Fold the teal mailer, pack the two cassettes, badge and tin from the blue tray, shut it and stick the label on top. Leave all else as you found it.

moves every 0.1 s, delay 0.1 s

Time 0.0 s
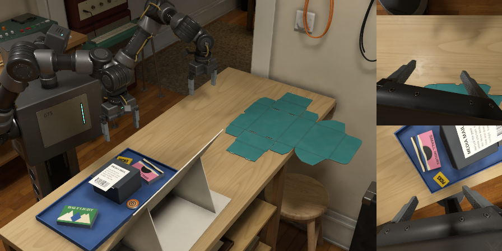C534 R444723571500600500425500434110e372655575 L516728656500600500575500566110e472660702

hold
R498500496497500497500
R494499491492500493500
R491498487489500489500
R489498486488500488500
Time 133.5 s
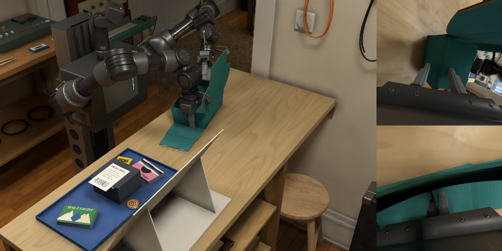C534 R505755627505600498461500408002e443675606 L519735679494574433470434431045e525689788

L499501492506500498500
hold
hold
hold
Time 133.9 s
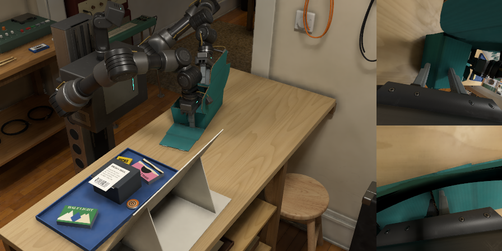C534 R505755627505600498461500408002e443675606 L519735677496578438469440427045e524685784

hold
L501505497504500499500
L501508496508500497500
L501511496511500496500
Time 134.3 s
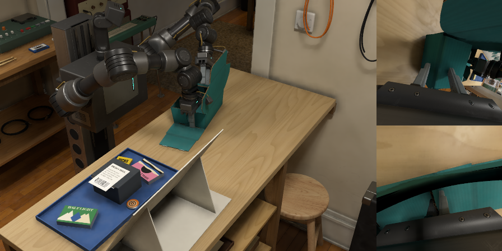C534 R505755627505600498461500408002e443675606 L518736677497580440468442425045e524682781

L501511497511500496500
L501512497512500496500
L500513497512500496500
L500513497512500496500
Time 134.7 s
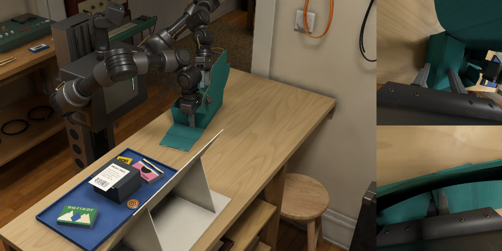C534 R505755627505600498461500408002e443675606 L518740676502588453464456417045e522675770

L501514497512500496500
L502514498513500495500
L502513499513500495495e492482467
L502512500512500496500
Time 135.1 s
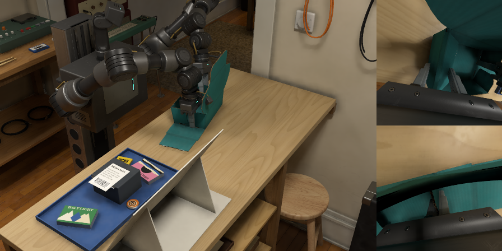C534 R505755627505600498461500408002e443675607 L518744675509594467462473412045e520669758

L503511502510500496492
L504511503509500497500
L504512503508499497490
L504513504509499497490
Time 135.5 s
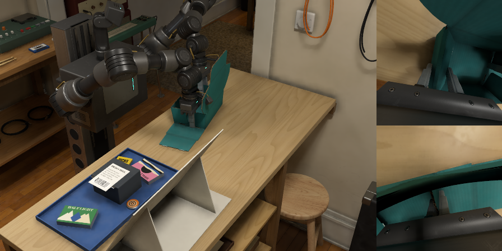C534 R505755627505600498461500408002e444675606 L518746676514597479461486409032e517665750

L504513503508500498500
L503512503506500499500
hold
L503511502
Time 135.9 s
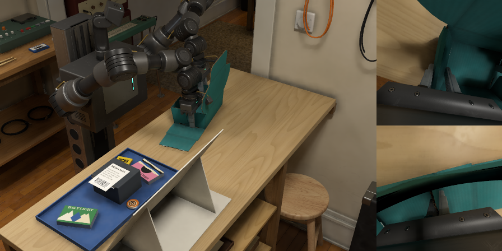C534 R505755627505600498461500408002e444675607 L518747676518597486461494408027e515664746

hold
L503510502502500501504
L503508502
L503505501
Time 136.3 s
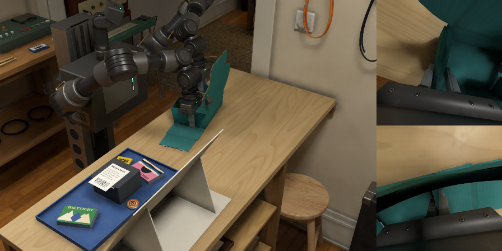C534 R505755627505600498461500408002e444675607 L518748676517598486461494408032e516664746

L503501502502500500496
L503498502
L503497503
hold
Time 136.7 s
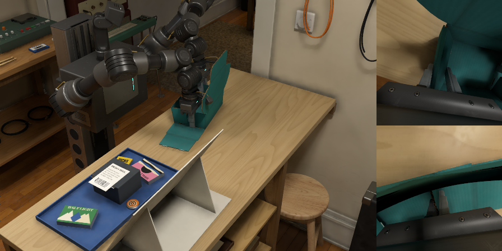C534 R506755628506600498460501408002e443675606 L518747676517598487461494408030e515664746

hold
hold
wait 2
L502499500500500500507
L501499498500500500516
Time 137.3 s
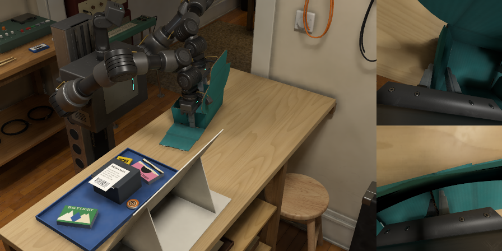C534 R506755628506600499460501408002e443675606 L518747676517598487461494408029e515663746

L500498496
L500500496501500499500
L500502497498500493500
L500504499496500488500e490492499
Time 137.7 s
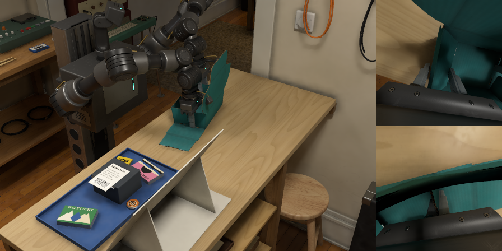C534 R506755628505600498461500408002e444675607 L518746675520597486461495408045e514662744

L499504501494499485500
L499504501494499484500
L498505500494499484500
L498505500495499485500
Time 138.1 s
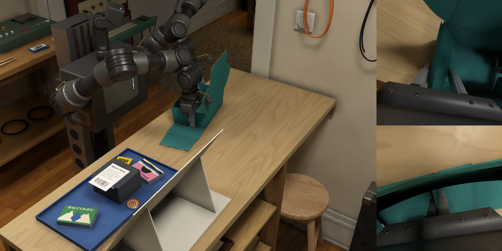C534 R506755628505600498461500408002e443675607 L517748676541588477461495408045e509659742

L499505500496499488500
L498505498497501490500e474484480
L498505498498501492500e434464476
L501502501498499494500e421462479
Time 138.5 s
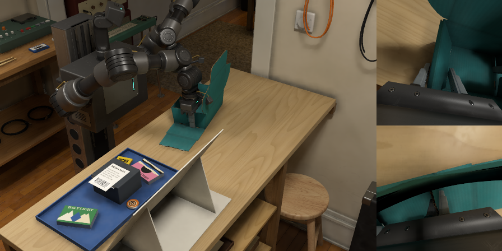C534 R506755628505600498461500408002e443675606 L516750675554580472460495409045e495650734

L503498502
Le483493498
L503501500500500500500
hold
